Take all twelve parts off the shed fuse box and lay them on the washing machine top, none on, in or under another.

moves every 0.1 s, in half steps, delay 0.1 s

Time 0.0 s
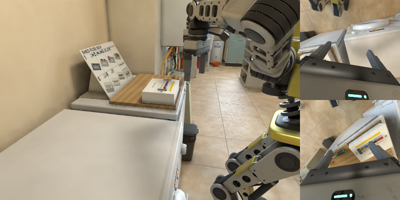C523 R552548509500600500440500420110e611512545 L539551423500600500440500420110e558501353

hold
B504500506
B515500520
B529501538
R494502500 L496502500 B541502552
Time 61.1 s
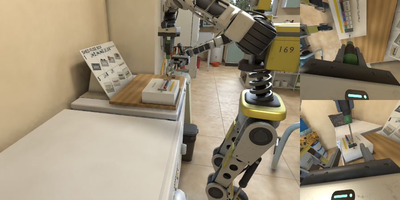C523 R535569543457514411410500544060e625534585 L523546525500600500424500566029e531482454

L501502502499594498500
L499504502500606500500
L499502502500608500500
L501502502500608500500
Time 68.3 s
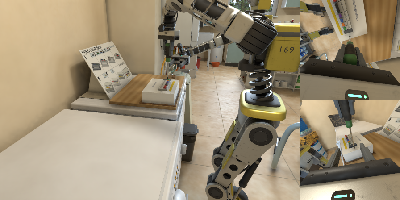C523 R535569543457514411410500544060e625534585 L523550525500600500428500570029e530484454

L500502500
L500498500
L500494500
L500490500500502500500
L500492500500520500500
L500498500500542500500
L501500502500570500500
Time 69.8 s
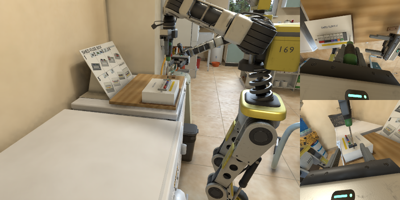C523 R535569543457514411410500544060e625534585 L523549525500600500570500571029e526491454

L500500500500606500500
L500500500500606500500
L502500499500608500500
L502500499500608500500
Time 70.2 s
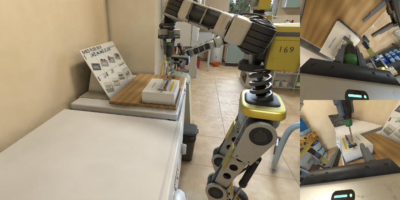C523 R535569543457514411410500544060e625534585 L523549526500600500599500511029e525493454

L502500499500608500500
L500500500499608498500e499502498
L501500498499608498500
L501498498500608500500
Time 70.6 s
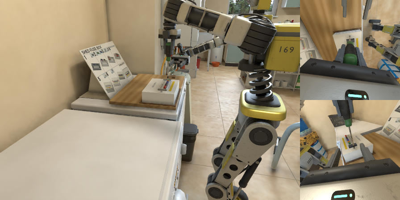C523 R535569543457514411410500544060e625534585 L524549526500600500577500436029e524495453

L499500498500608500500
L498500499500608500500
L500500500500608500500
L500500500500608500500
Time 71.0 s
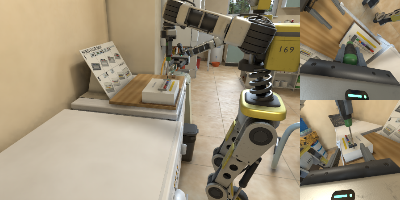C523 R535569543457514411410500544060e625534585 L523549525500600500499500400029e523498453

L500500500500604500500
L500498500500582500500
L499500498500558500500
L500500500500530500500
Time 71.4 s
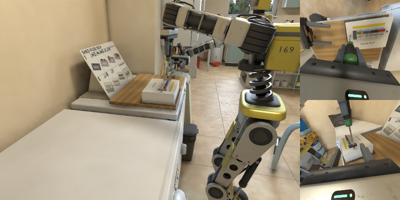C523 R535569543457514411410500544060e625534585 L523549525500600500437500422029e522499453

L500500500500510500500
hold
hold
L500502500
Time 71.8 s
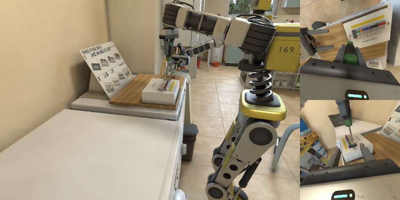C523 R535569543457514411410500544060e625534585 L524549525500600500430500428029e522499453

L500506500
L500508500
L500508500500498500500
L500504500500480500500
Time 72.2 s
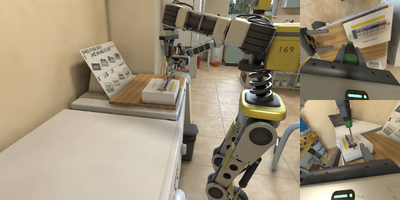C523 R535569543457514411410500544060e625533585 L524550525500600500431500428029e522500453

L500504500500458500500
L500504500500430500500
L502504501498406501500
L502504501498394501500
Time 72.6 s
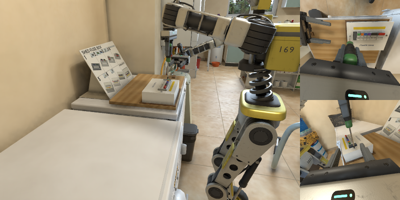C523 R535569543457514411410500544060e625534585 L524550525500600500471500404029e522499453

L500504500500390500500
L500504500500390500500
L500504500500390500500
L501502502500390500500e505488503
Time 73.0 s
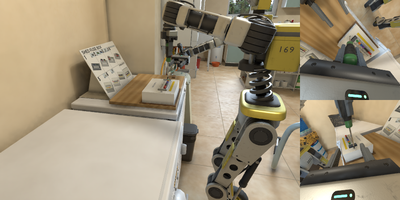C523 R535569543457514411410500544060e625534585 L524550525500600500548500412029e523498453

L501502502500392500500
L499502502500392500500
L498502501500392500500
L498502501500392500500
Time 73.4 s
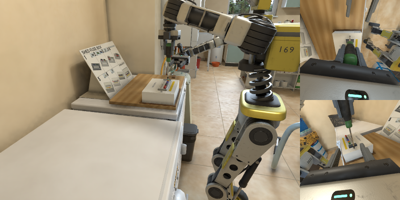C523 R535569543457514411410500544060e625534585 L524550526500600500593500464029e524496454

L498502501500392500500e506484500
L500502500500392500500
L500502500500392500500
L500502500500392500500
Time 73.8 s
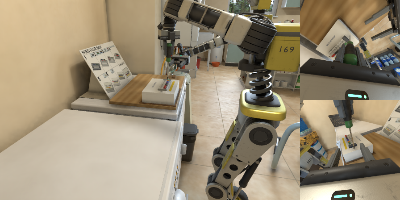C523 R535569543457514411410500544060e625533585 L523550526500600500587500550029e525492454

L500502500500392500500
L500502500500392500500
L499502498500394500500
L499502498500394500500
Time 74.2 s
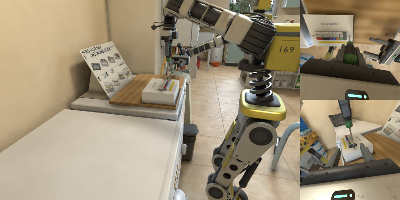C523 R535569543457514411410500544060e625533585 L523550526500600500526500597029e526489454

L499502498500392500500
L500502500500392500500
L500502500500396500500e514480504
L499502498499416498500
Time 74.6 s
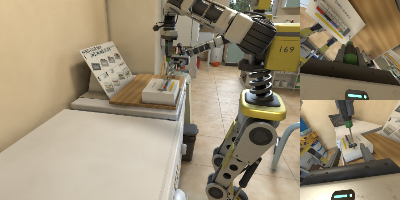C523 R535569543457514411410500544060e625533585 L523550525500600500450500587029e528486454

L499502498500442500500
L500502500500470500500
hold
L500502500
